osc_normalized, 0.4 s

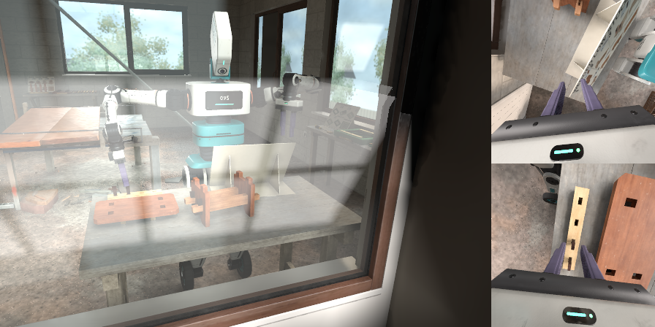R 217 -518 89, 0 14 -99, 100 -1 0, 38. L 400 240 317, 0 0 -100, -88 -47 0, 40. Base. Camera 1807 -562 668, -88 37 -30, 38 93 2

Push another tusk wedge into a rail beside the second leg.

[-0.004, 0.004, -0.147, 0.000, 0.001, -0.022, 0.41, 0.000, 0.000, 0.000, 0.000, 0.000, 0.000, 0.38, 0.000, 0.000, 0.000]
